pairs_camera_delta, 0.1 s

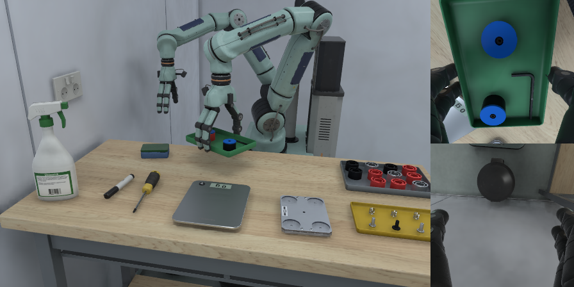R -213 -184 1678, 0 93 36, -21 35 -91, 152, tips 0 -92 177, 15 90 178, -15 90 178. L 18 -16 1151, 0 93 36, 72 -25 65, 124, tips 0 76 176, 15 -70 178, -15 -70 178. Camera 496, 0 -93 -36

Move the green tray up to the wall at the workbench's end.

R: position x=+0 y=+0 z=+0 | L: position x=-35 y=-1 z=-3 rotation rx=-0.3 ry=+6.4 rz=+3.0 grip=-15 thumb thumb_x=+0 thumb_y=-23 thumb_z=+2 index index_x=+0 index_y=+19 index_z=+1 middle middle_x=+0 middle_y=+19 middle_z=+1
